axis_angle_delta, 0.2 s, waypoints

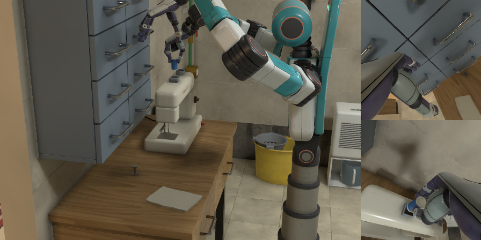R 572 -233 372, 0 0 -100, 98 -22 0, 20, tips 15 29 122, 24 63 123, 7 65 122, -8 29 65, -17 31 57. L 483 278 570, 0 0 -100, -100 0 0, 93, tips 15 10 122, 21 -103 119, 4 -105 123, -13 -106 119, -28 -102 98. Camera 34 1845 905, 22 -91 -35, -97 -24 0

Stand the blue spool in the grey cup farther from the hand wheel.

right position: 0.3 -1.3 -0.4; rotation: -0.79 -0.33 -0.51 0.5; gripper: 0.5; thumb: 0.1 1.5 -0.5; index: -0.1 -0.7 -0.2; middle: 0.0 -0.8 -0.3; ring: 0.0 0.0 -0.1; little: 0.0 0.0 0.1
left position: 0.0 0.0 0.0
